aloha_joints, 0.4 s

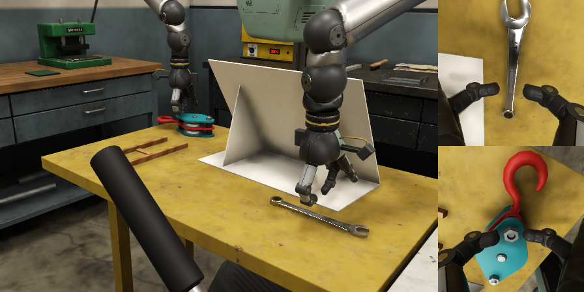R joints 94 28 -119 129 -66 -14 -42, 345 -119 920, 0 0 -100, -65 -76 -1, 28, tips 0 -23 129, 23 98 133, 0 22 131, -23 99 133. L joints 101 89 -124 97 -71 0 -62, 344 565 905, -8 -3 -100, 93 34 -9, 28, tips 0 24 129, 23 -100 131, 0 -22 131, -23 -103 129. Torso joints 824. Base. Camera 864 1139 1263, -44 -84 -32, -89 46 0
[1.762, 1.548, -2.167, 1.695, -1.241, -0.004, -1.079, 0.22, 0.000, 0.024, 0.129, 0.023, -0.100, 0.131, 0.000, -0.022, 0.131, -0.023, -0.103, 0.129, 1.642, 0.491, -2.073, 2.258, -1.155, -0.246, -0.731, 0.22, 0.000, -0.023, 0.129, 0.023, 0.098, 0.133, 0.000, 0.022, 0.131, -0.023, 0.099, 0.133, 0.824, 0.000, 0.000, 0.000]

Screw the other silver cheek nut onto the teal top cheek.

[1.756, 1.547, -2.164, 1.694, -1.238, -0.004, -1.079, 0.22, 0.000, 0.024, 0.129, 0.023, -0.103, 0.129, 0.000, -0.022, 0.131, -0.023, -0.103, 0.129, 1.689, 0.463, -2.131, 2.261, -1.099, -0.235, -1.558, 0.22, 0.000, -0.024, 0.128, 0.023, 0.103, 0.128, 0.000, 0.022, 0.131, -0.023, 0.101, 0.131, 0.824, 0.000, 0.000, 0.000]
